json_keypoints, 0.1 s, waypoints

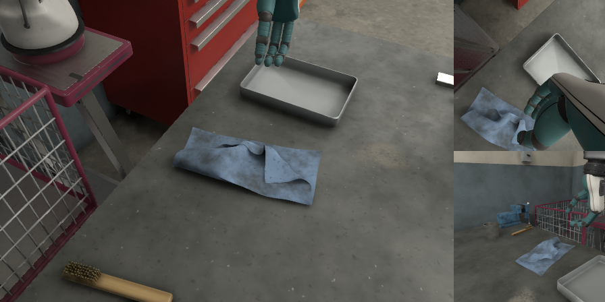R 311 -605 175, -76 -14 -64, 63 13 -77, 28, tips 15 25 125, 21 69 125, 4 69 125, -13 69 122. Camera -225 -827 578, 58 32 -75, 47 -88 0
{"arm": {"points": [402.1, -588.5, 252.0, 296.2, -608.4, 193.9, 326.5, -602.2, 156.7], "thumb": [15.1, 25.3, 124.5], "index": [20.9, 68.6, 125.0], "middle": [4.2, 68.7, 125.3], "ring": [-12.8, 68.8, 121.6]}}

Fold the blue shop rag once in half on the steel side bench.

{"arm": {"points": [402.2, -589.0, 252.3, 298.9, -608.3, 191.0, 324.0, -603.2, 160.2], "thumb": [15.1, 32.3, 124.5], "index": [20.9, 64.6, 125.0], "middle": [4.2, 62.7, 125.3], "ring": [-12.8, 62.8, 121.6]}}
